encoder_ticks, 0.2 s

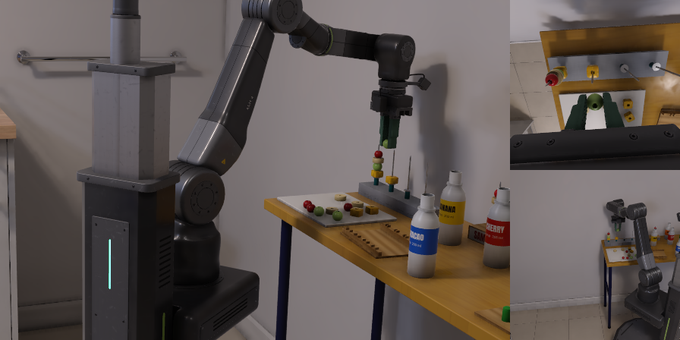R joints 22 37 60 0 84 17, 563 -273 976, -1 0 -100, -62 -78 0, 23. Torso joints 337. Base. Camera -1405 -838 1352, 88 41 -22, 43 -90 4
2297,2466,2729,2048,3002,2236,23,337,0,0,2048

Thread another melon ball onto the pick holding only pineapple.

2300,2488,2695,2047,3008,2249,17,337,0,0,2048
